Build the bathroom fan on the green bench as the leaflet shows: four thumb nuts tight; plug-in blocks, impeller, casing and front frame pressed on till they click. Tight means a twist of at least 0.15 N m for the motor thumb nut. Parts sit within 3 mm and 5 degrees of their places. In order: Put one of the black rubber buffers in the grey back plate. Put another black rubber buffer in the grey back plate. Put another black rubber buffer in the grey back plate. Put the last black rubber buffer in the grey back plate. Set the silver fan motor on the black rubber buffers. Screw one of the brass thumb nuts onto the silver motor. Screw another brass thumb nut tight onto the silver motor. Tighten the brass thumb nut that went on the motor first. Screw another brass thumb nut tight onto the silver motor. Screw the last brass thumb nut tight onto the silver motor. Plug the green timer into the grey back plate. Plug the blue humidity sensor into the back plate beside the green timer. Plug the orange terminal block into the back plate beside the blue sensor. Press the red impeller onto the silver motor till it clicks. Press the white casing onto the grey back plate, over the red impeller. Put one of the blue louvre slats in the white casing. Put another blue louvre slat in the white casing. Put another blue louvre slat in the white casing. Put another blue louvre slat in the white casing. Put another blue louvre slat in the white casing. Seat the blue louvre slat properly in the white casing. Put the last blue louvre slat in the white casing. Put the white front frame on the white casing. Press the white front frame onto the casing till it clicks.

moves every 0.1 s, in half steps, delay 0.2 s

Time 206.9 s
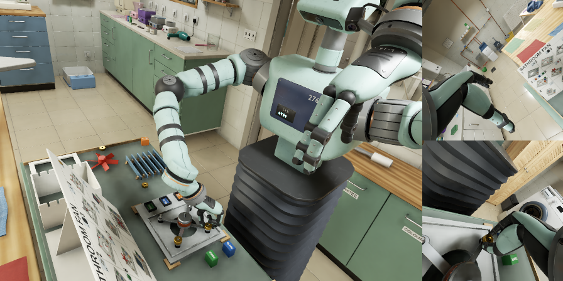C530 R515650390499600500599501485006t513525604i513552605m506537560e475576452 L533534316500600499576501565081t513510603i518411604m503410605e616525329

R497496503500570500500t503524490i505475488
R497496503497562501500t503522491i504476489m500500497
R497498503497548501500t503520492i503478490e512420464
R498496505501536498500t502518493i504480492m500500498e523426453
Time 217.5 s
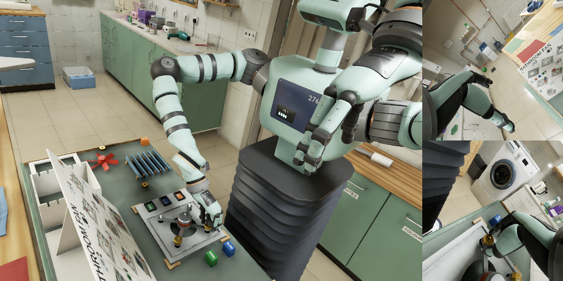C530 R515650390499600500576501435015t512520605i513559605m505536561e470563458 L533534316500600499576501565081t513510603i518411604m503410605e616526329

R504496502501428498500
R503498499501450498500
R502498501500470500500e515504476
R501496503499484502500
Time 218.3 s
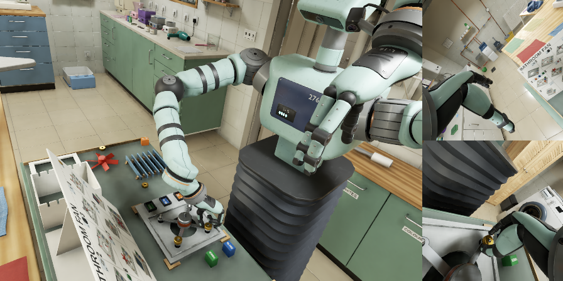C530 R515650391500600500600500493015t512520605i513559605m505536562e475576453 L533534316500600499576501565081t513510603i518411604m503410605e616525329

Rt500504500i500496500
R501498503499502502500t500505500i500495500
R498498504t500505500i500494500
R498496504500504500500t500505500i500494500
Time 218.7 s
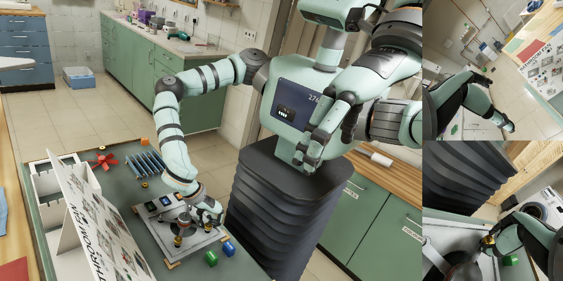C530 R515650391500600500600500493013t513522605i513557606m505536562e475576453 L533534316500600499576501565081t513510603i518411604m503410605e616525329

R501496503500506500500t500502499i500497499
R501498503498512499500t502518493i503481492m500500498
R501498503498520499500t505533484i507467482m500500497
R500496504500528500500t506540477i509462475
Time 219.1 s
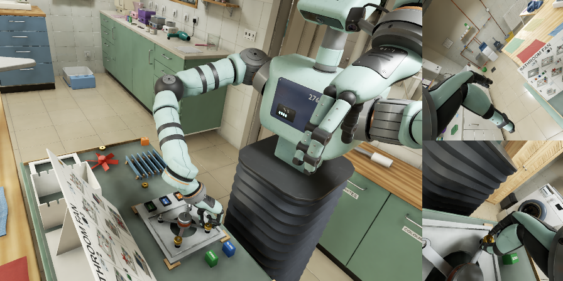C530 R515650391499600500599501489008t512524605i513554606m505536562e475576454 L533534316500600499576501565081t513510603i518411604m503410605e616525329

R498496504500534500500m500500497
R499496502500538500500t509540476
R499496502498534499500m500500497
R499496502498518499500e495490507
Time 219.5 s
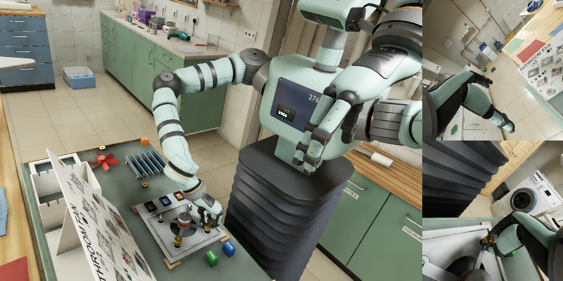C530 R515650391499600500595501468005t508527604i514552605m505537559e473575457 L533534316500600499576501565081t513510603i518411604m503410605e616525329

R500496500500506500500
Rt514538477m500500498
hold
R498496499500506500500
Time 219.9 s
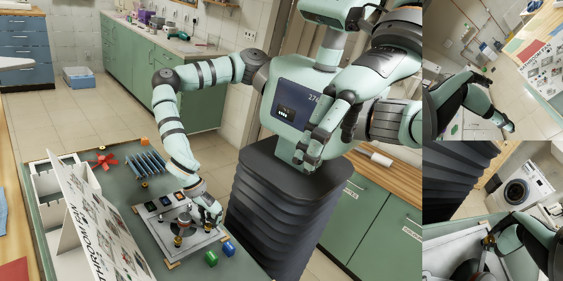C530 R515650391500600500590500456004t506527603i514552605m505537556e471573459 L533534316500600499576501565081t513510603i518411604m503410605e616525329

R498496499499520502500t515539476m500500498
R500496500499534502500
R498496499500540500500
R498496499500540500500t517539476m500501499e499450487
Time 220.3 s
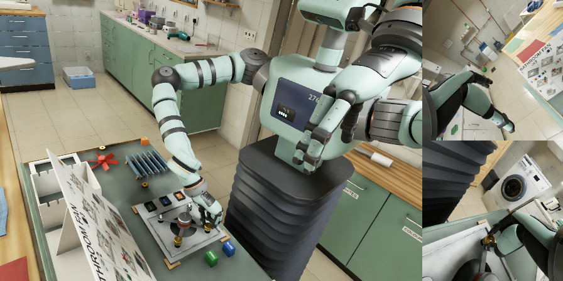C530 R515650391499600500585501448004t506527603i514552605m505537554e471571460 L533534316500600499576501565081t513510603i518411604m503410605e616525329

R495496496499542502500
R493500501500490500500t499521486i507467477
Rt496512492
Rt494507497i506474481
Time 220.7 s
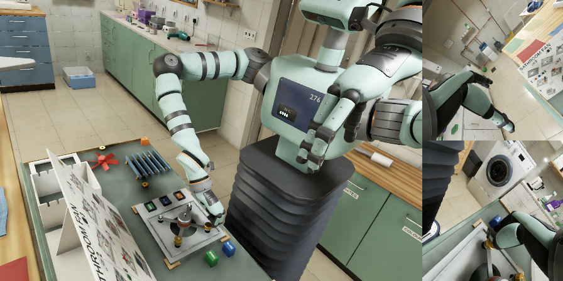C530 R517650391500600501568501427000t523550594i515544602m505537553e471561455 L534533316499600499576501565081t513510603i518411604m503410605e616525329

Rt494507497i506476482
hold
Ri507474480
hold
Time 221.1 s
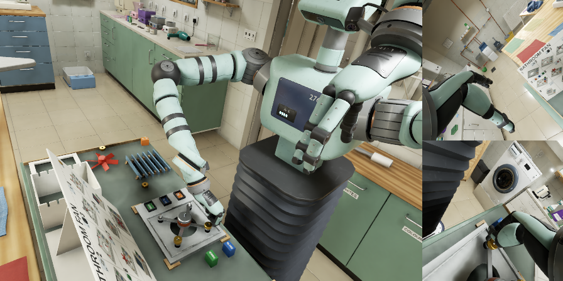C530 R517651392501600501577500436000t524555591i515540601m505538553e470567459 L533533316500600499576501565081t513510603i518411604m503410605e616525329

R488494497t494505497i506476482
R480492496499500502500t491491505i502490494m500500503
R476490494498500504500t491475511i499511503m500498505
R477494492t491469511i498520504m500499508
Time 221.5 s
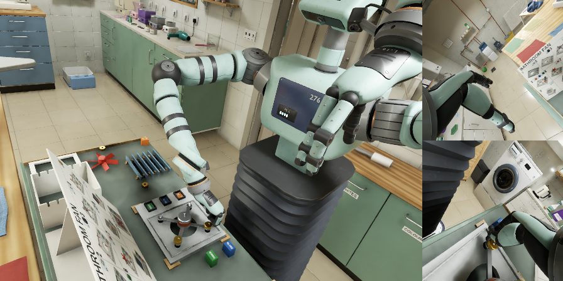C530 R517651391501600501577500436000t524555592i515539601m505538553e470567459 L533534316499600499576501565081t513510603i518411604m503410605e616525329

R480498491499498502500t490470510i497521504
R483498488499490502500i497520503m500501504
R489496486500472500500t496490502i497517502
R492496483500442500500t498496501i496516501m500500501
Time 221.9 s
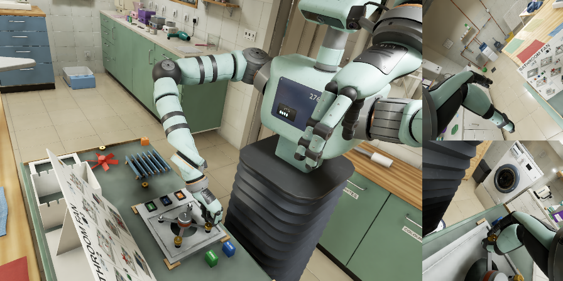C530 R515650392499600501578501437001t517529603i516551604m505536560e470567460 L534533317499600499576501565081t513510603i518411604m503410605e616525329

R498500490500420500500i496507500
R504498500500414500500i498497500
R506494507500420500500i501492500
R506492507500436500500i502492500e528504451
